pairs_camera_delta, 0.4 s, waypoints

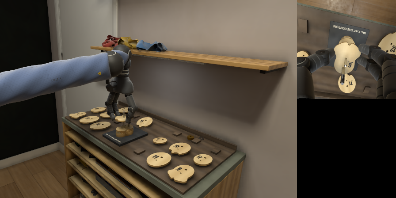R -115 76 909, -3 96 29, -80 -20 56, 50, tips 0 -37 176, 15 35 178, -15 36 178. Base. Camera 441, 4 -96 -28

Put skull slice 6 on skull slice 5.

position x=-2 y=+37 z=+11 rotation rx=+0.2 ry=+0.0 rz=-0.1 grip=-14 thumb thumb_x=+0 thumb_y=+14 thumb_z=-3 index index_x=+0 index_y=-11 index_z=-2 middle middle_x=+0 middle_y=-10 middle_z=-2 | base forward=+0 left=+0 turn_left=+0.0
